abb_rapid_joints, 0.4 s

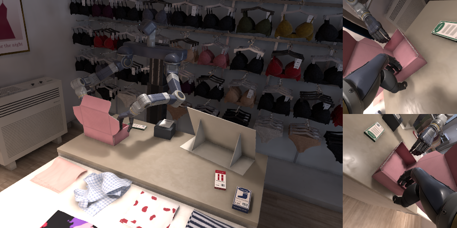R joints 29 65 -60 59 84 -76 -74, 608 -124 92, 21 0 -98, 2 100 0, 42, tips 15 18 124, 21 75 125, 4 75 125, -12 75 122, -28 77 109. L joints 31 66 -59 54 88 -80 -83, 613 158 93, 22 -3 -98, 4 100 -2, 42, tips 15 -18 125, 20 -75 126, 4 -75 125, -13 -75 122, -27 -78 109. Torso joints 611. Base. Camera 1716 939 820, -84 -36 -41, -42 90 7
T_ROB_R: MoveAbsJ [28.6,65.0,-60.0,59.2,83.6,-76.2,-73.6], vmax, fine, tool0;
T_ROB_R: g_MoveTo 41.5;
T_ROB_R: Set_thumb [14.7,18.4,124.3];
T_ROB_R: Set_index [21.1,74.9,125.0];
T_ROB_R: Set_middle [4.1,74.9,125.0];
T_ROB_R: Set_ring [-12.2,75.3,121.9];
T_ROB_R: Set_little [-27.6,77.3,109.3];
T_ROB_L: MoveAbsJ [30.7,66.4,-59.2,54.0,88.2,-79.7,-83.3], vmax, fine, tool0;
T_ROB_L: g_MoveTo 41.6;
T_ROB_L: Set_thumb [15.0,-18.5,124.5];
T_ROB_L: Set_index [20.4,-74.9,125.7];
T_ROB_L: Set_middle [4.3,-75.3,124.9];
T_ROB_L: Set_ring [-12.6,-75.1,122.0];
T_ROB_L: Set_little [-27.4,-77.9,109.4];
Set_torso [610.6];
Set_base [0.0,0.0,0.0];

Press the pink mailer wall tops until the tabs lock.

T_ROB_R: MoveAbsJ [28.4,64.0,-60.0,57.7,83.4,-75.6,-75.2], vmax, fine, tool0;
T_ROB_R: g_MoveTo 41.9;
T_ROB_R: Set_thumb [14.9,18.0,124.3];
T_ROB_R: Set_index [21.6,75.7,125.4];
T_ROB_R: Set_little [-27.5,77.5,109.3];
T_ROB_L: MoveAbsJ [30.1,66.2,-59.9,52.8,87.3,-79.2,-83.7], vmax, fine, tool0;
T_ROB_L: g_MoveTo 43.0;
T_ROB_L: Set_thumb [15.2,-18.2,124.4];
T_ROB_L: Set_index [21.2,-77.5,126.7];
T_ROB_L: Set_middle [4.4,-75.4,124.8];
T_ROB_L: Set_ring [-12.5,-75.2,121.9];
T_ROB_L: Set_little [-27.4,-78.1,109.4];
